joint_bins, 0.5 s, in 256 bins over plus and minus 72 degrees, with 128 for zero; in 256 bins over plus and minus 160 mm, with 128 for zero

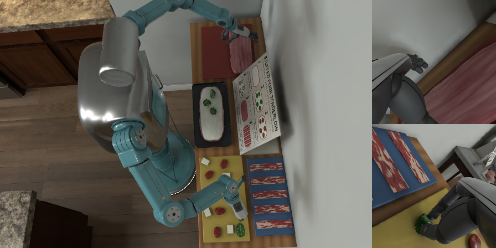R joints 28 57 -54 89 21 -79 111, 413 -479 883, 0 0 -100, 31 -95 0, 1, tips 15 30 124, 17 49 125, 7 43 74. L joints 78 48 -116 59 93 -17 12, 578 408 930, 0 0 -100, -99 10 0, 96, tips 15 32 111, 21 -125 112, 4 -125 113. Torso joints 451. Base. Camera 288 -636 2367, -4 39 -92, 99 -11 -9

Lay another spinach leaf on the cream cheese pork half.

129 134 131 138 132 121 126 1 129 136 126 129 122 125 128 128 124 128 128 128 128 128 128 128 255 128 128 128 128 128 128 128 128 128 128 128 128 128
